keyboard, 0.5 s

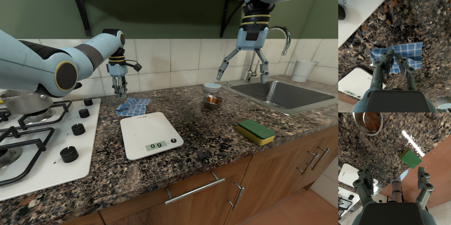R 228 119 431, 0 100 0, 91 0 -41, 104. L -217 230 591, -2 100 2, 29 -1 96, 4. Head 24 29. Camera 289, 0 48 88, 100 0 0

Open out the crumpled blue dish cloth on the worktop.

L> a14 f17 w3 k2 q32 l1 z3
